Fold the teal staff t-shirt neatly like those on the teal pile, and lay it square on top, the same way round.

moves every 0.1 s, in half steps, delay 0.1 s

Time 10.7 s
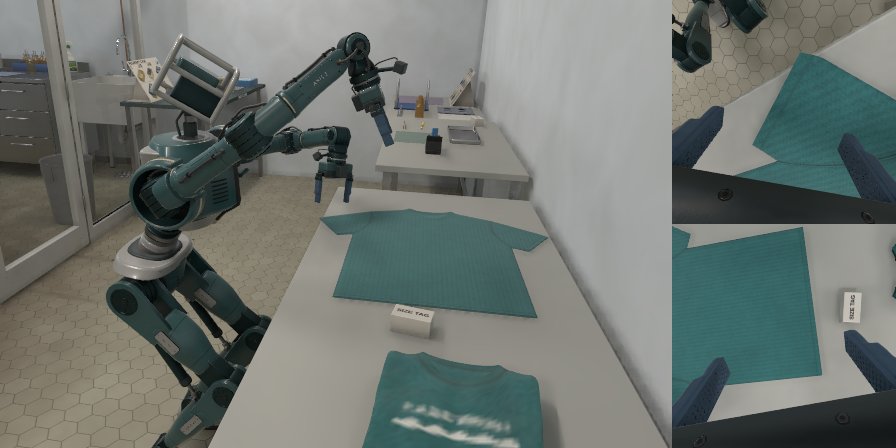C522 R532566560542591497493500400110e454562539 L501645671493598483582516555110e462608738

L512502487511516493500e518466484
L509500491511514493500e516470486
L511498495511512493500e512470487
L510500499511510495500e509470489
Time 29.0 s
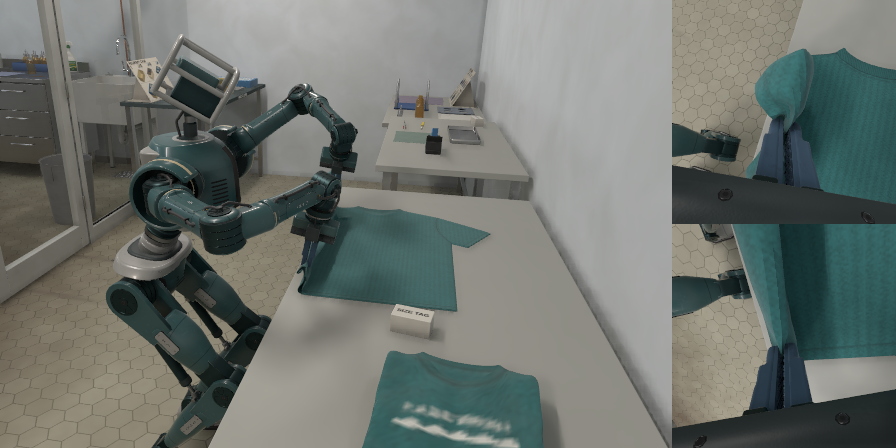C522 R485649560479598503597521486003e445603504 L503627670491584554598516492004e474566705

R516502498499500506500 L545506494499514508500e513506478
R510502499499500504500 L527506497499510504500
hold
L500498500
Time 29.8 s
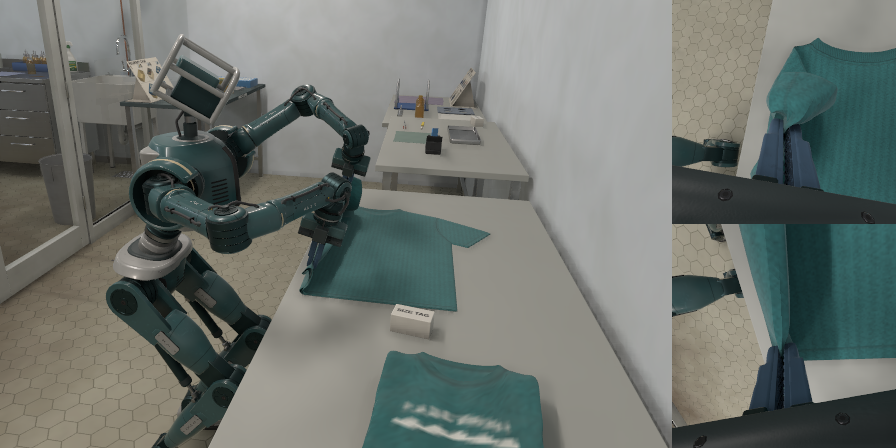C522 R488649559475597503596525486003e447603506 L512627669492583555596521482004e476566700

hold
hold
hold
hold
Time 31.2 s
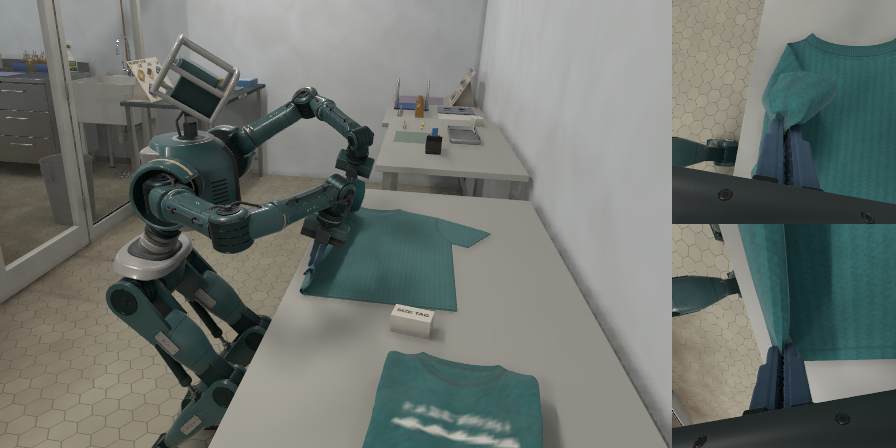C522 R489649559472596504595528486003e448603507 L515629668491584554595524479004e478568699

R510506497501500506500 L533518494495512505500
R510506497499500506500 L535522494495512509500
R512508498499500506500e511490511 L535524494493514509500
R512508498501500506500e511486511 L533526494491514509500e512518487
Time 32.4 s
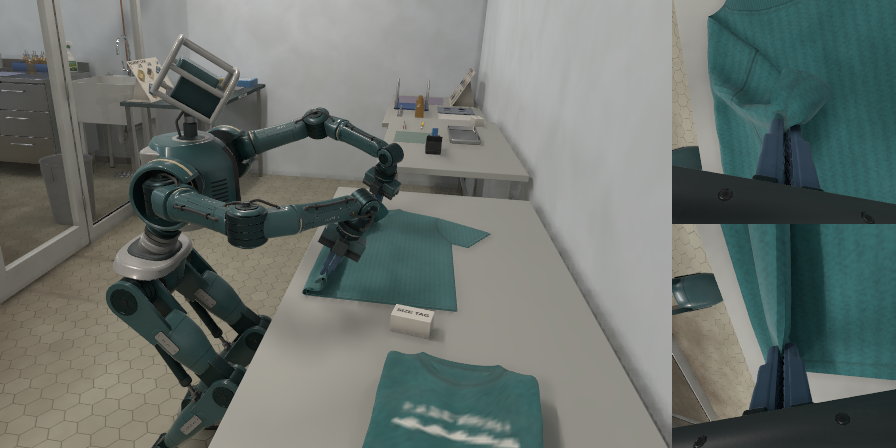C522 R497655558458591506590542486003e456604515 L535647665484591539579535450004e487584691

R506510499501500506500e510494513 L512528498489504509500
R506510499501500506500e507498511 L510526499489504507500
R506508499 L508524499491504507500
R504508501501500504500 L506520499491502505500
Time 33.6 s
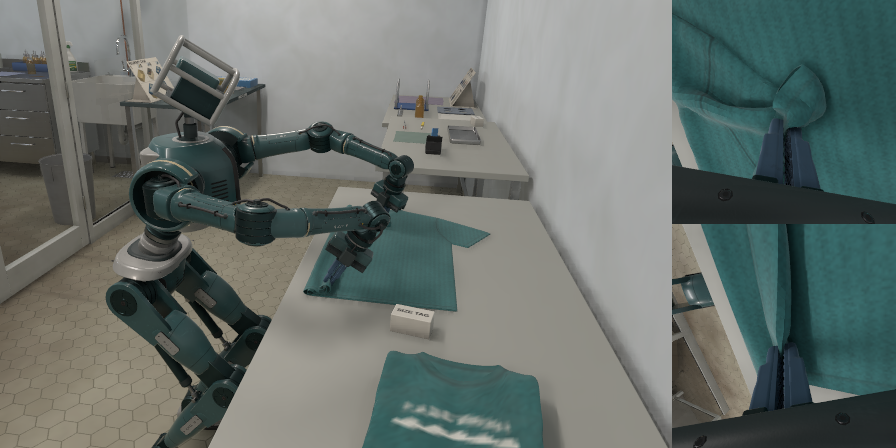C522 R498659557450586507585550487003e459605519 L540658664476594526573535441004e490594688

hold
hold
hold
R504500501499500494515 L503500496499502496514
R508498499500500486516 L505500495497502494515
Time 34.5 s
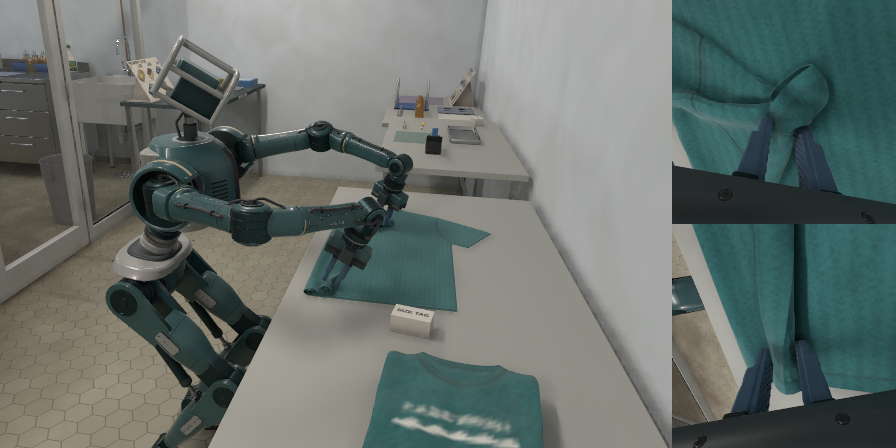C522 R501659557461592506591540486027e457603516 L541658662481596521574528439027e489593691

R508500497498500484500 L507500493493500493500
R508500497498500486508 L507500493493500493508
R510498499498500486500 L507500495493502493500
R510498499498500484507 L507500495493502493508
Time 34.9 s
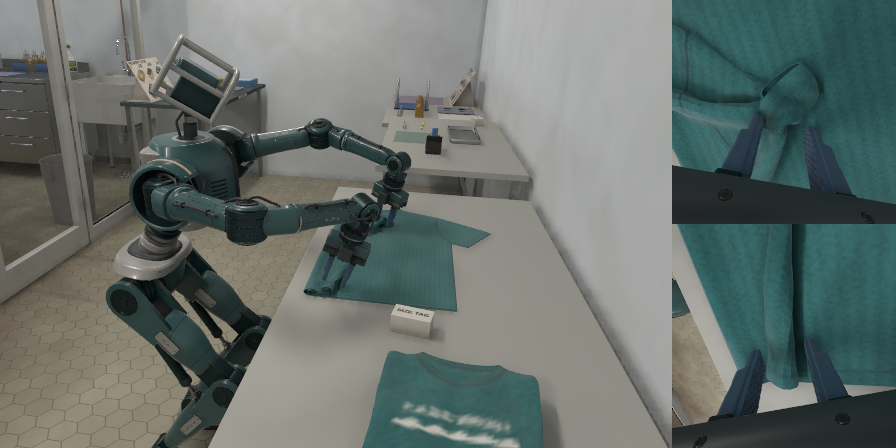C522 R502659557470595505594530486043e455602514 L543657661485597517575522437043e489592693

R508500499498500484500 L507500495493500495500
R508500499498500486500 L507498495493500495500
L504500497
L502500498498500498500
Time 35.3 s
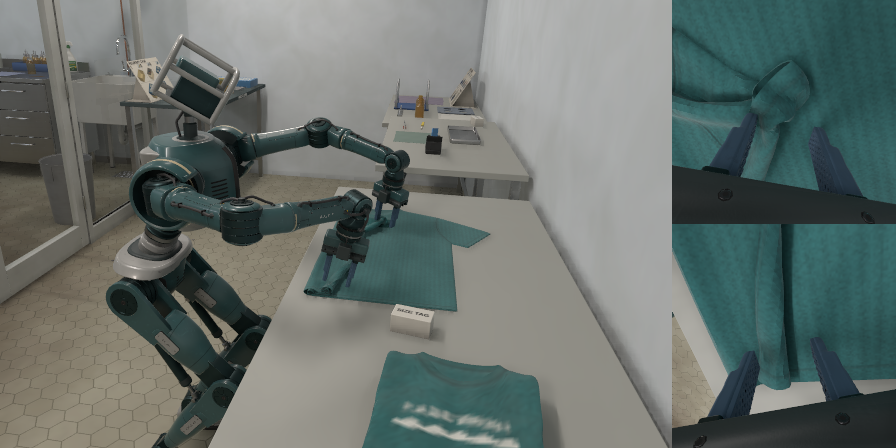C522 R504659557482598503597518486050e453601512 L544657660490599511575515436051e488592696

hold
hold
R500500500
R500502500498500498500
R502506500497500492500 L504504497495500495500
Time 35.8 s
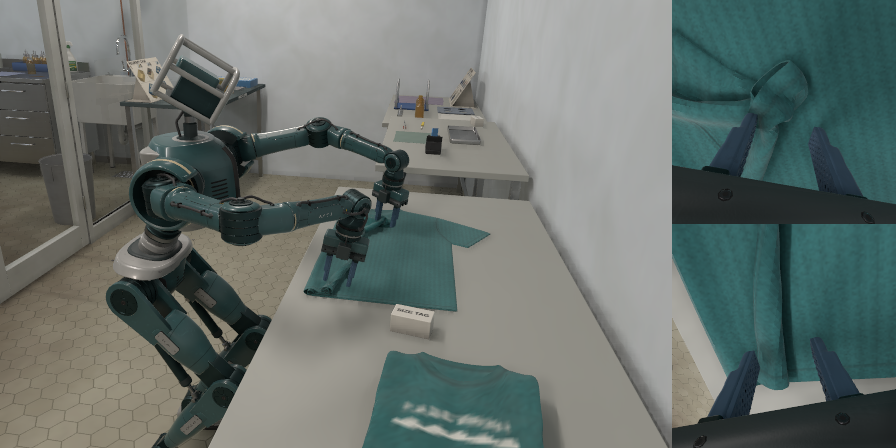C522 R504659557483598503597518486050e453601511 L544657660490599511575514436051e488592696

R504508501498500488500 L509506493489498491500
R504508501498500488500 L511506493489498491500
R504508501498500488500 L513506492489500491500
R506506499499500490500 L513506490489502491500
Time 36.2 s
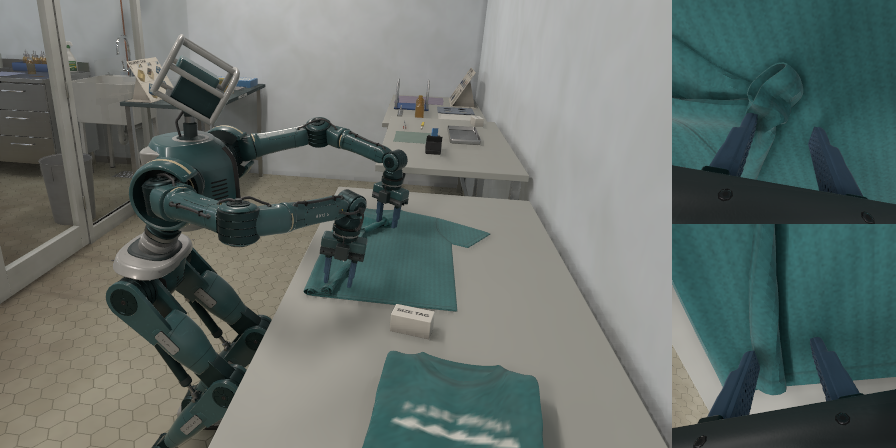C522 R505660557491600501598509485050e451601510 L546658658496600504576506436051e487592699

R508506499499500492500 L513506492491500491500
R508504501499500494500 L515504490493500491500
R510502499499500496500 L515502490493500493500
R512500500501500496500 L518500488493500493500
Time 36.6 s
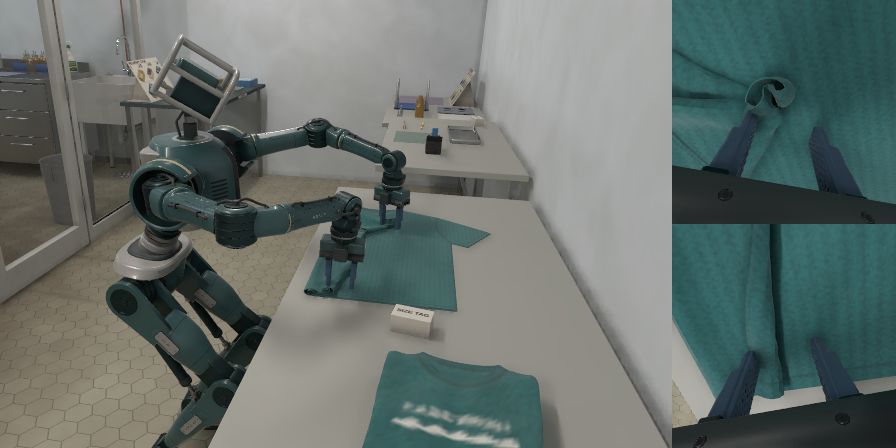C522 R507661557497600500599503485050e451602509 L549659656503600498576496435051e487594701

R516500500 L518500488493500493500
R520500499500500498500 L520500486495500493500
R525500497498500498500 L520500488495500493500
R527500497 L520500486495500493500
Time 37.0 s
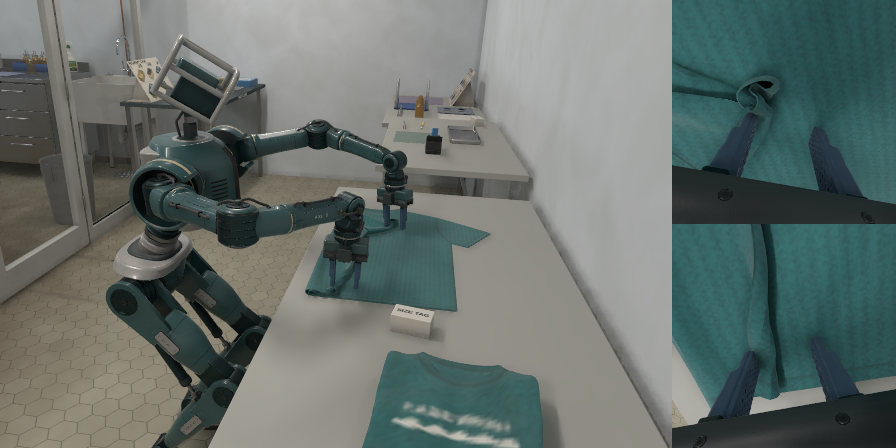C522 R511661556498600500599502485050e452602511 L553659654508599493576490436051e488595699

R527500497500500498500 L522500487495500493500e504500486
R529500498500500498500e510492513 L522500487497500496500
R529500496e510492513 L522498489497500496500
R529498498 L518500486495500495500
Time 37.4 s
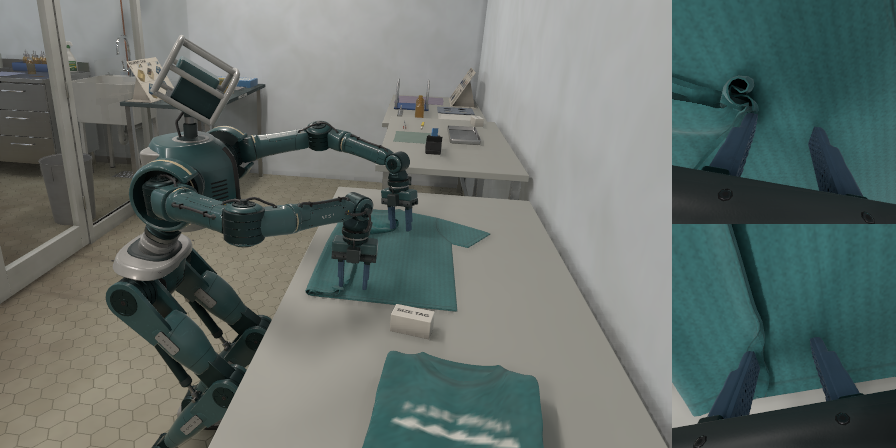C522 R516662556499600500599501485050e454602513 L557659651511599491575485436051e488595697

R527502497500500498500 L518500488495500493500
R527500495 L518500488497500494500
R525496495 L517496490497500496500
R523492497 L515490490497500496500
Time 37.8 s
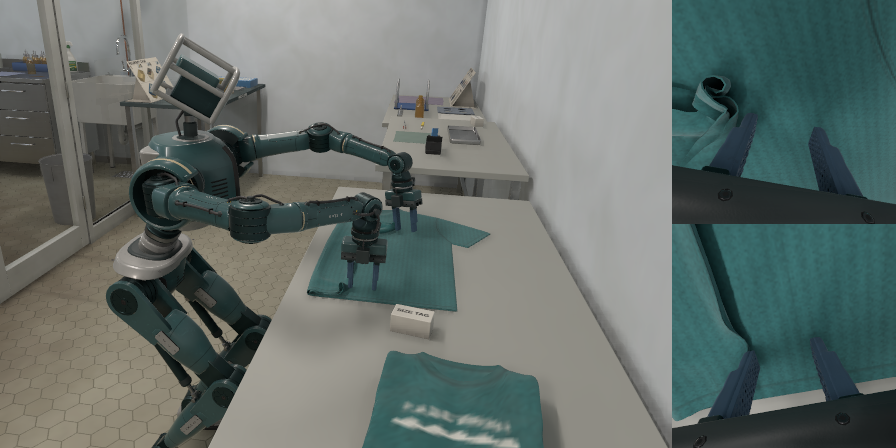C522 R522661555500600500599500485050e458602517 L561659648516598487575480436051e489596694

R520484499 L515484492497500496500
R519478496 L509480493497500496500
R516474498 L504476497496500497500
R516468498 L500470500498500498500
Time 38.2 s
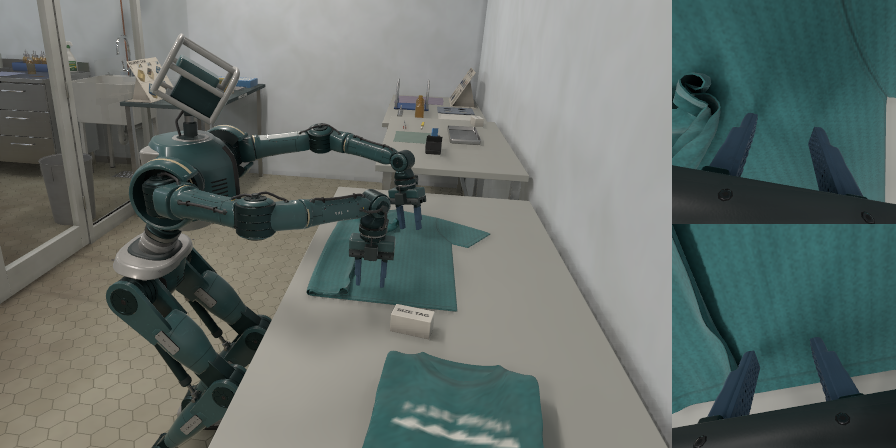C522 R526658554500600500599500485050e459601520 L564656647518597485574476437051e489596693

R514460498 L498462502498500498500
R512456498 L496454499
R510456499 L494454501
R506474499 L494472499
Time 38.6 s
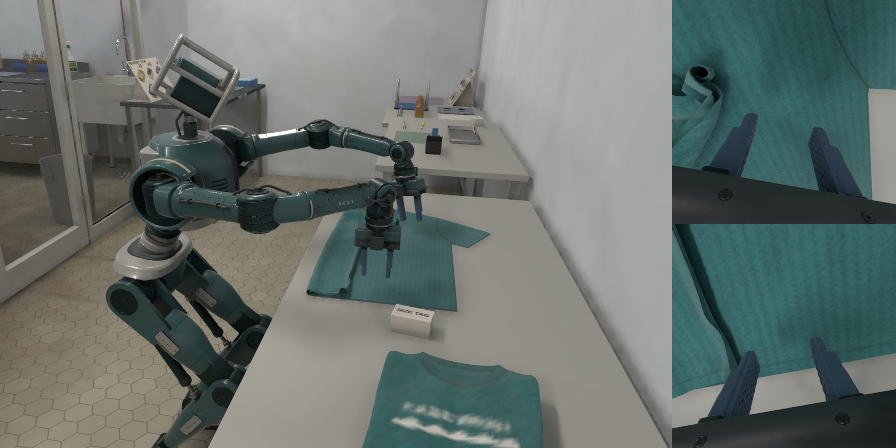C522 R530649554501600500599499485050e461597523 L563647647519597483574474437051e488591695

R502492500
L500500500
R500500500
B501500500
B508501498
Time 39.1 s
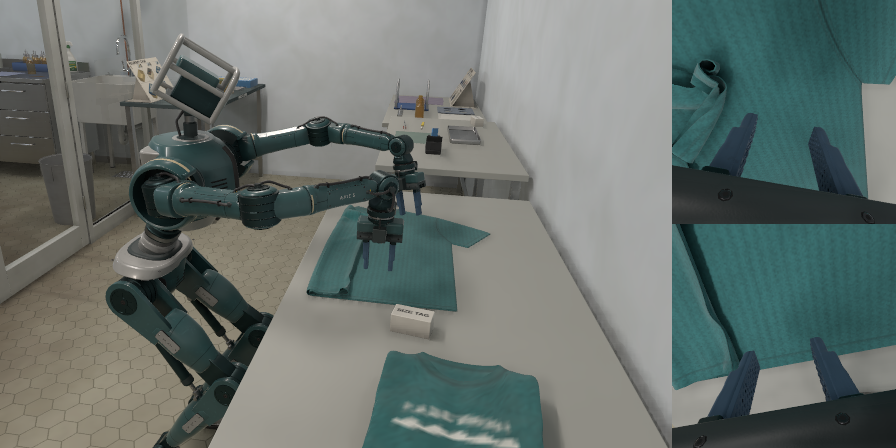C522 R530647554501600500599499485050e461596523 L563645647519597483574475437051e488591695

B521504495
L502504498500500500500 B536507491
B548509488
B556509486
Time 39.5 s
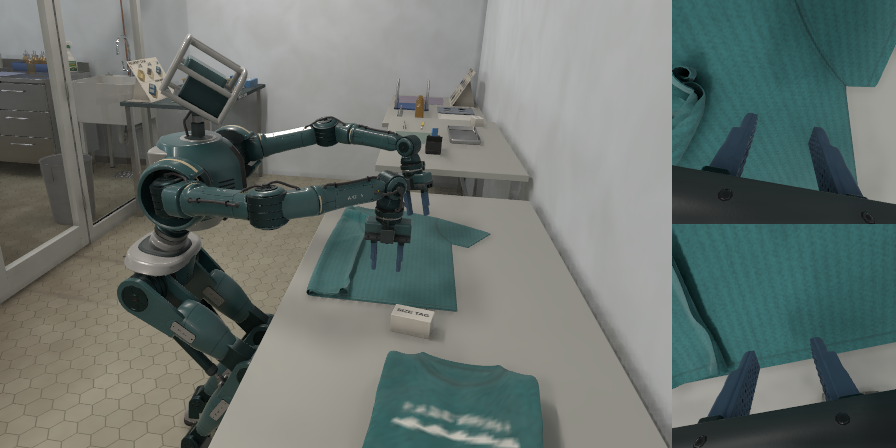C522 R537646552501600500599499484050e468596522 L571644645520597483573474436051e497591694

L502500500 B560510486
B559510486
B555510487
B546508489
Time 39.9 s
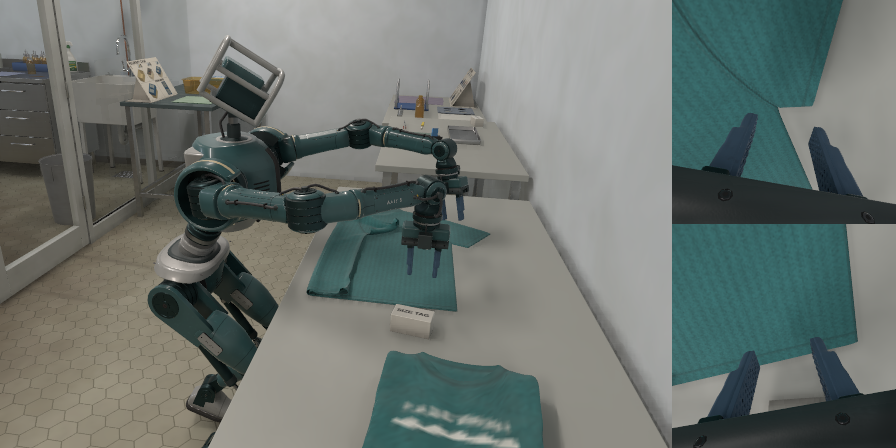C522 R560647546501600500598499480050e489596519 L598645637519597482570474433051e525591690

B535506492
B521504495
hold
hold
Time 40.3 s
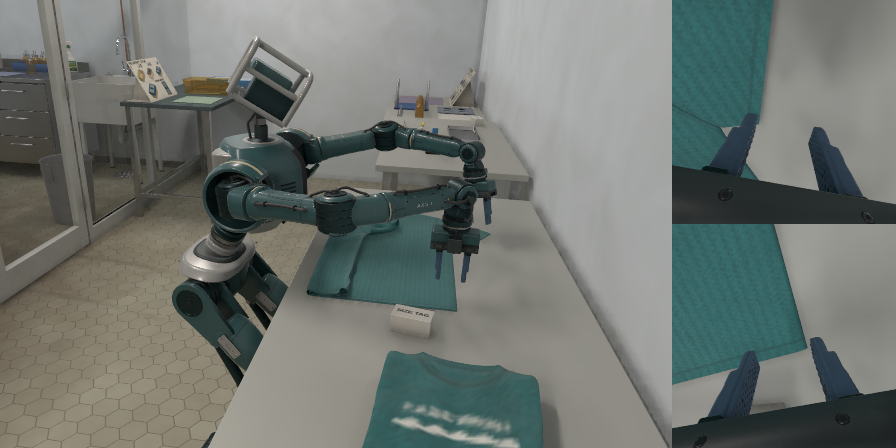C522 R574647542500600500597500477050e503596517 L615645632518597482568475431051e544591686

hold
hold
hold
hold
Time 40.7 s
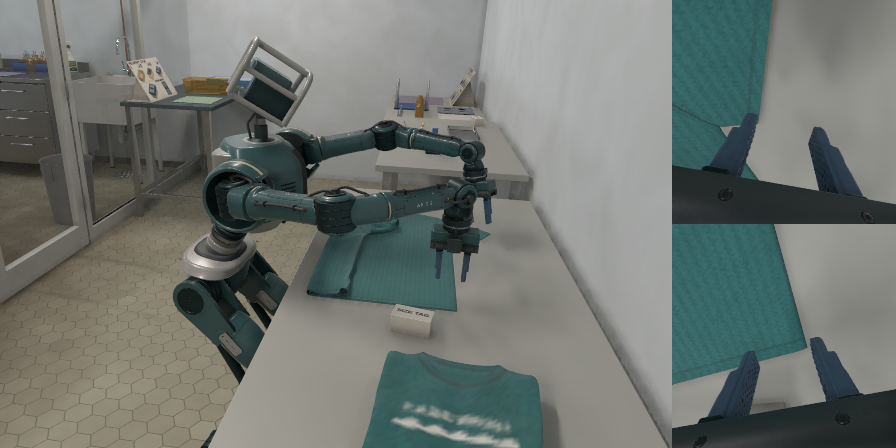C522 R574647542501600500597499477050e502596517 L614645632518597482568474431051e543591686

R500504500 L501506508504500501503
R500512500500498500503 L502514516508498501497
R498516502 L503518521510496503500
R496518503500498500493 L505520525510496503496
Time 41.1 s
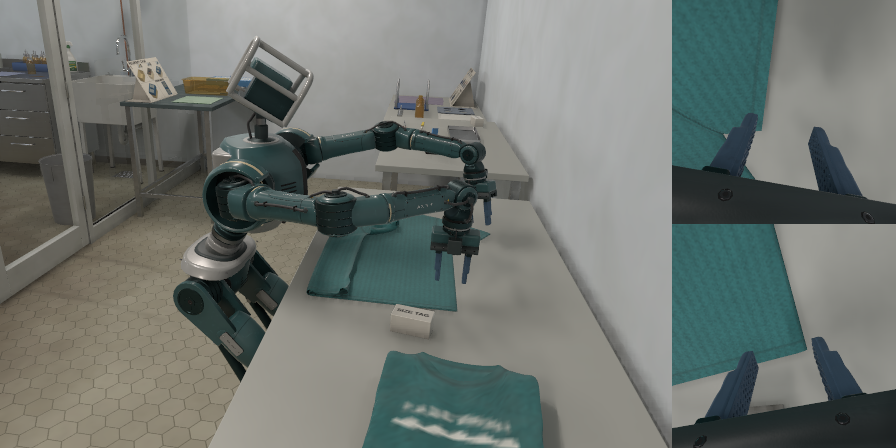C522 R573649542501600500598499478053e502597517 L615647635517598486569478431048e544591686

R497520504500496500500 L504524529512496504500
R498522502500496500493 L506524533514496502500
R498522502500496500500 L506524531514496502500
R496524501500496500500 L506524533516496504496
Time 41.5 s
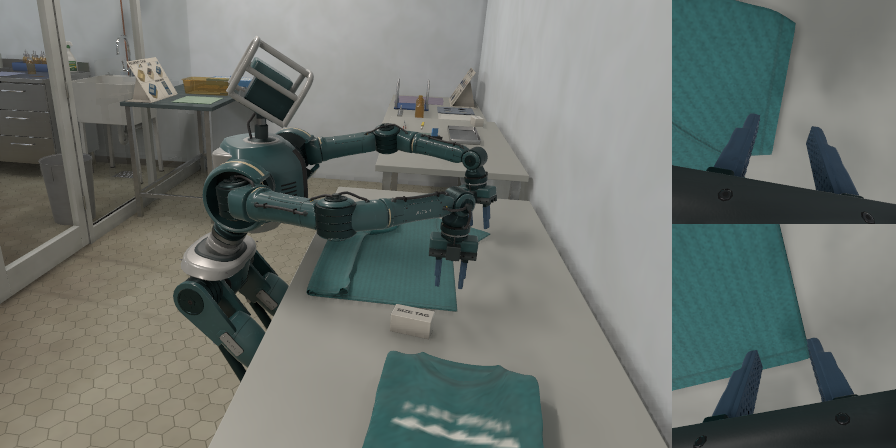C522 R573653543501600500598499481045e502600516 L616652641516599496572486432046e544593684

R498524502 L506526533516496504500
R498522502500498500497 L504526533514496504500
R498520502500496500500 L504524531512496504500
R498518502 L505520527512496502500
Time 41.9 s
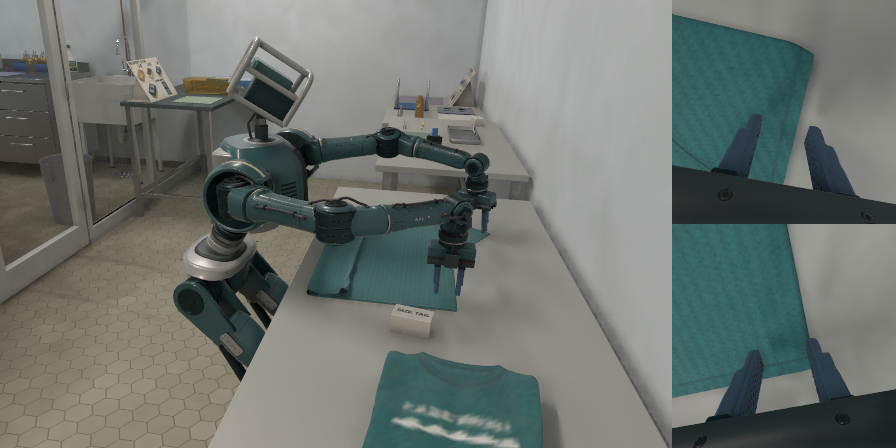C522 R572658543501600500599499483042e502602516 L617657648513599506574495433042e545596682

R498516502500498500500 L503518523512498502500
R498514502500498500500 L504514519510498501503
L503508510
R500502500500500500503 L501502504502500500495
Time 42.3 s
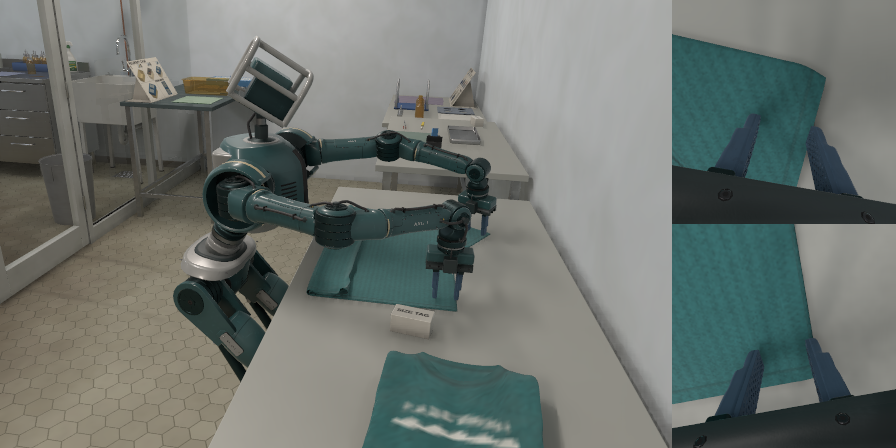C522 R572661544501600500599499485042e502603516 L618660652512598513575500434045e545598680

L500500500500500500500
R500500500500500500496
hold
hold
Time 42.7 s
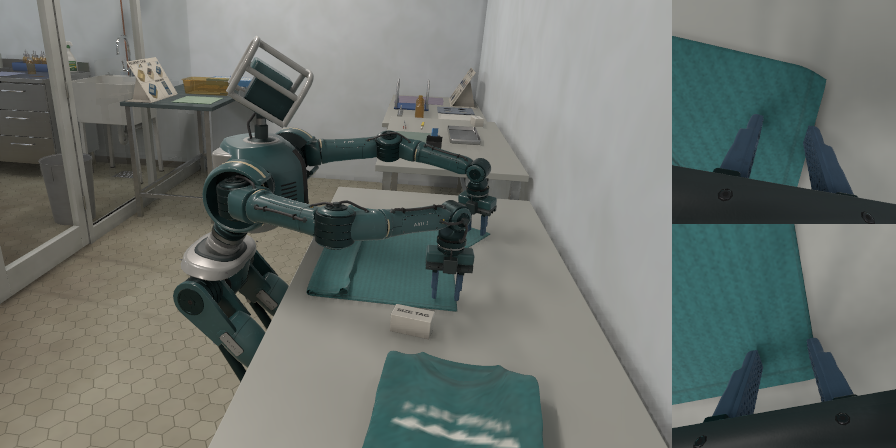C522 R572661544501600500599499485041e502603516 L618660652512598513575500434040e545598680

hold
L500502502
R500504500 L500504502
R500506500 L502506500
R500508500 L502508500
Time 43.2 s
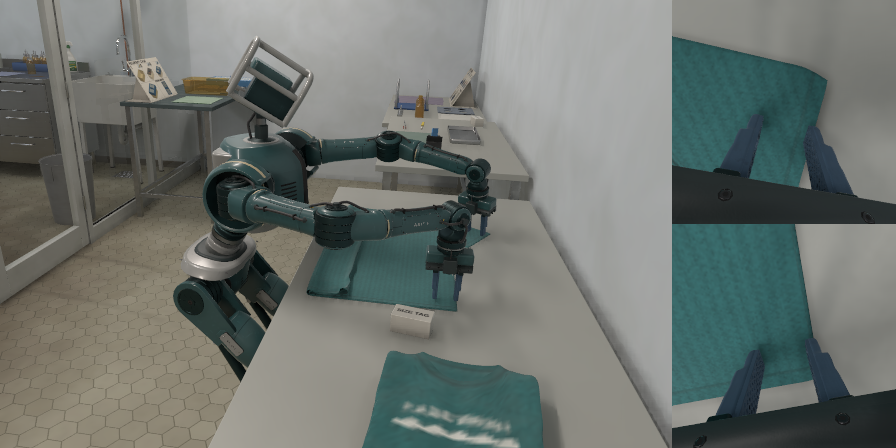C522 R572662544501600500599499485041e502604516 L618661652512598513575500434040e545598680

R500508500 L500508500
R500506500 L500506502
R500506500 L502506502
R500508500 L502506502
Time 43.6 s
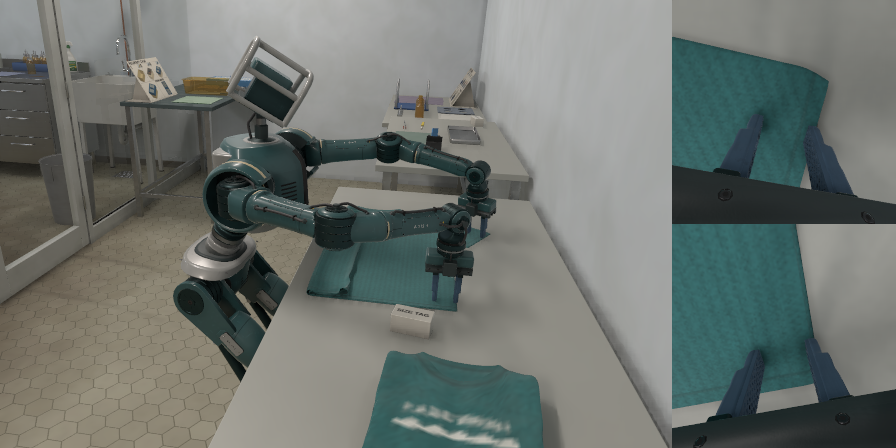C522 R572663544501600500599499485041e502604516 L618662653512598513575500434040e545599680

R500508500 L500506500
R500506500 L500506500
R500508500 L502508500
hold
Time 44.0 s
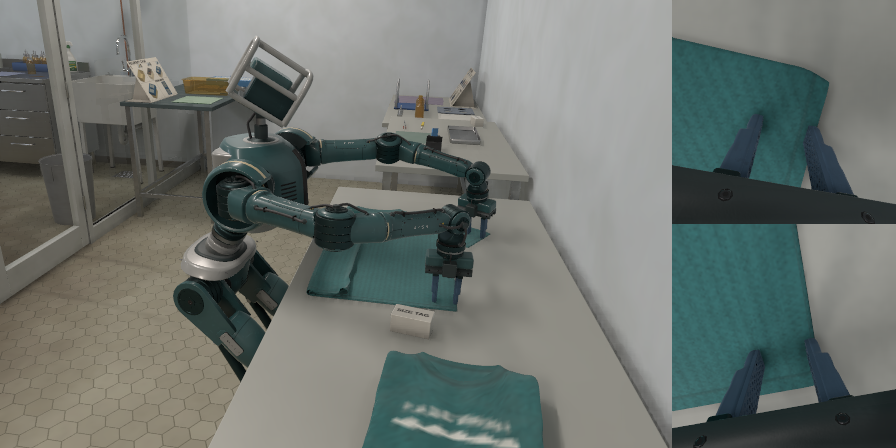C522 R572663544501600500599499485040e502605516 L618663653512598513575500434040e545600680

hold
L500508500
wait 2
R500508500500500502495 L500508502500500502495
R498508502
R496508501500500500490 L497508504500500500492
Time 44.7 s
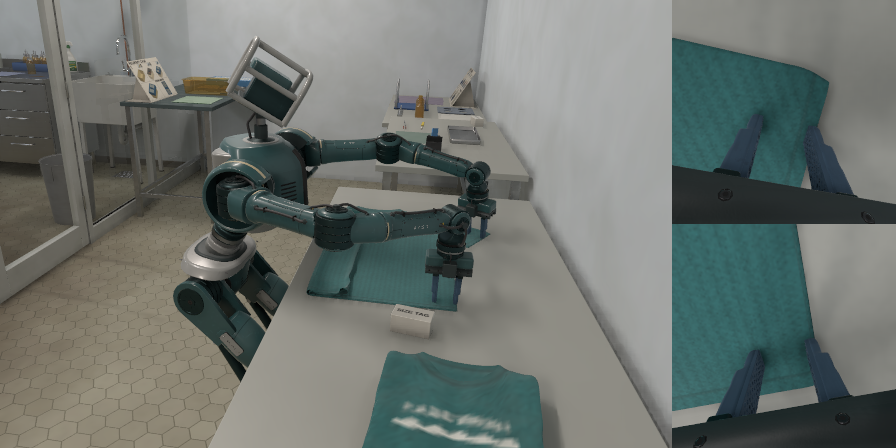C522 R572664544500600500599500484036e502605516 L618663653512599513575500434036e545600680

R496508499500500500496 L496508503
R496508499500500500497 L496508503502500500497
R494508499 L496508503
R494508499500500500493 L497510504500500502496
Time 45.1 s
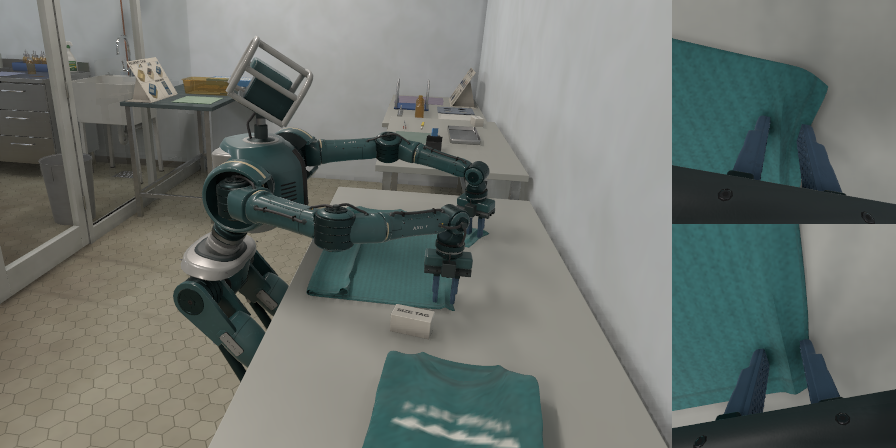C522 R571663544500600500599500485030e502605515 L617663653512598513575499434028e545599682

R496508499 L497508504
R496508499500500500497 L496508503500500502496
R494508501 L495510505
R496508501500500500495 L495508505502500500495
